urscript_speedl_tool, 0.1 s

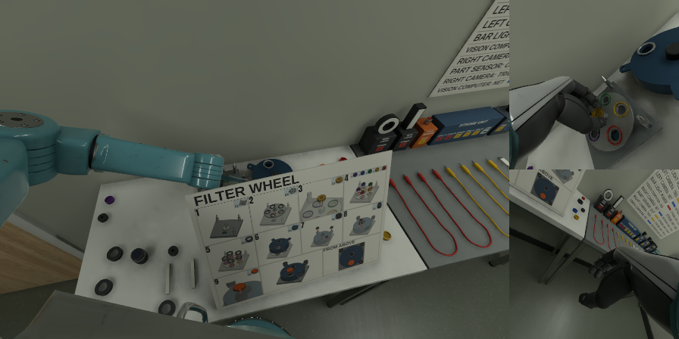R 475 530 -67, 0 100 0, 18 0 98, 44, tips 15 17 124, 24 76 126, 7 77 125. L -105 564 388, -1 100 0, 19 0 -98, 17, tips 16 -30 124, 24 -62 125, 6 -62 125. Base. Head 10 52. Camera 616, 0 79 61, 100 0 0

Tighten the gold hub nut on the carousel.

speedl(in_tool([0.000, 0.000, 0.000, 0.00, 0.00, 0.00]), a=5) # right
rq_move(137) # right
set_thumb([0.000, 0.000, 0.000]) # right
set_index([0.000, 0.000, 0.000]) # right
set_middle([0.000, 0.000, 0.000]) # right
speedl(in_tool([0.000, 0.004, 0.005, -0.08, 0.02, 2.12]), a=5) # left
rq_move(250) # left
set_thumb([0.000, 0.000, 0.000]) # left
set_index([0.000, 0.000, 0.000]) # left
set_middle([0.000, 0.000, 0.000]) # left
set_base([0.000, 0.000, 0.00])
set_head([0.00, 0.00])
